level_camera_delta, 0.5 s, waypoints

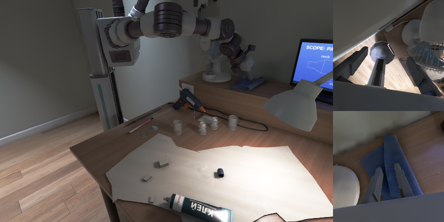R 381 277 878, 55 77 34, 57 -4 -82, 30. L 198 31 1157, 0 100 0, -1 0 -100, 104. Camera 428, -3 44 90, 100 7 0

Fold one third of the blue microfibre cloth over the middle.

R502514500500501499500 L500500500500500500500
